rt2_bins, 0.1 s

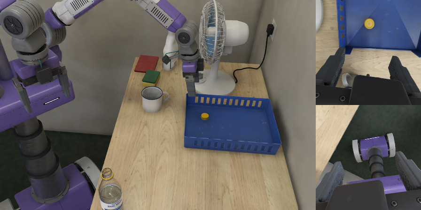R 429 8 360, 0 0 -100, 0 -100 0, 94. L 452 539 159, 14 11 -98, 61 -79 0, 80. Camera 1091 -158 872, -59 48 -65, 63 78 0

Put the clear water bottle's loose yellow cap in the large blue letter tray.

0 128 128 128 128 128 128 0 128 128 128 128 128 128 37
